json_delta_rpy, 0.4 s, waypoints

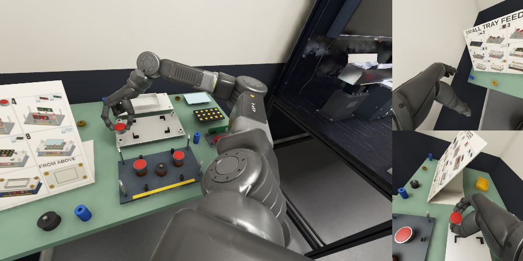R 438 -370 110, -17 32 -93, 88 47 0, 31, tips 15 23 124, 24 69 125, 6 69 125, -10 43 56, -22 41 51. L 500 125 314, 0 0 -100, -100 0 0, 96, tips 15 12 123, 21 -106 124, 4 -106 125, -13 -107 122, -28 -104 102. Base. Head -67 40. Camera 85 -80 487, 22 -71 -67, -91 -39 11

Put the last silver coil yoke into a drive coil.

{"right": {"position": {"x": -124.3, "y": 23.8, "z": 0.7}, "rotation": {"roll": 0.5, "pitch": 0.3, "yaw": 29.3}, "grip": 0.17, "thumb": {"thumb_x": 1.3, "thumb_y": 16.8, "thumb_z": -3.9}, "index": {"index_x": -1.0, "index_y": -7.8, "index_z": -1.7}, "middle": {"middle_x": -0.1, "middle_y": -7.6, "middle_z": -2.6}, "ring": {"ring_x": -0.1, "ring_y": 0.2, "ring_z": -0.2}, "little": {"little_x": 0.3, "little_y": 0.0, "little_z": 0.1}}, "base": {"forward": 0.0, "left": -0.1, "turn_left": 0.0}}
